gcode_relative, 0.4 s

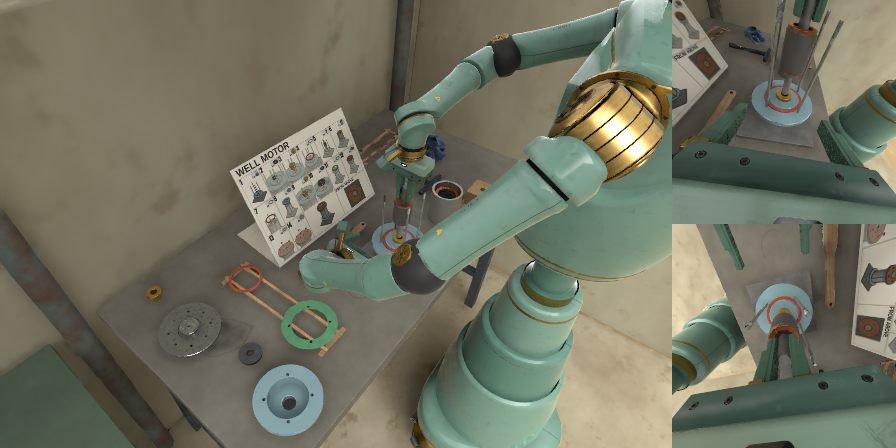R 379 79 231, 0 2 -100, 100 -4 0, 16. L 389 198 133, -6 -91 -40, -100 7 0, 100. Base. Camera 2 835 952, 44 -56 -70, -79 -61 -1

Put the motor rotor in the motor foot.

T1 G91 G1 X-0.3 Y-0.8 Z-9.3 A0.0 B0.0 C0.0 S0.0
